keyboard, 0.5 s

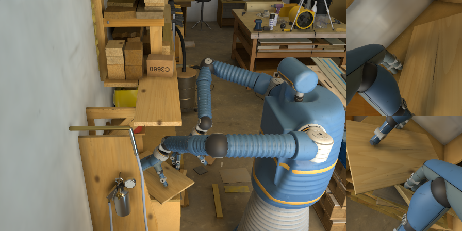R 109 1309 1663, 23 97 8, -97 22 9, 154, tips 26 -18 196, 37 160 201, 7 167 199, -22 168 194. L -135 1321 1500, 8 99 -11, 99 -10 -14, 154, tips 26 17 196, 38 -173 196, 11 -173 198, -22 -168 194. Camera 1353, 0 50 87, 100 0 0

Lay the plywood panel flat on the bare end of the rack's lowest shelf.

R> d14 r32 w3 e1 index 0 5 -2 middle -1 1 -1 L> a13 r31 w4 x2 index -2 13 4 middle -4 4 2
